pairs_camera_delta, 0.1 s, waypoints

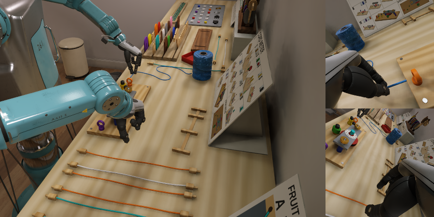R -84 65 744, 1 80 59, 47 -53 71, 25, tips 15 19 124, 15 75 125, 7 43 74. L -133 -171 1237, 0 93 36, -100 -2 5, 0, tips 15 -40 126, 17 -54 126, 7 -45 63. Base. Camera 643, -1 -81 -59

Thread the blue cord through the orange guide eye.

R: position x=+0 y=+0 z=+0 rotation rx=+0.1 ry=-0.3 rz=-0.2 grip=-1 thumb thumb_x=+0 thumb_y=+0 thumb_z=+0 index index_x=+0 index_y=-1 index_z=+0 middle middle_x=+0 middle_y=+0 middle_z=+0 | L: position x=+0 y=+2 z=-1 rotation rx=-0.2 ry=-1.1 rz=-0.5 thumb thumb_x=+1 thumb_y=-12 thumb_z=-4 index index_x=+1 index_y=+12 index_z=-4 middle middle_x=+0 middle_y=+0 middle_z=+0 | base forward=-1 left=+0 turn_left=+0.0
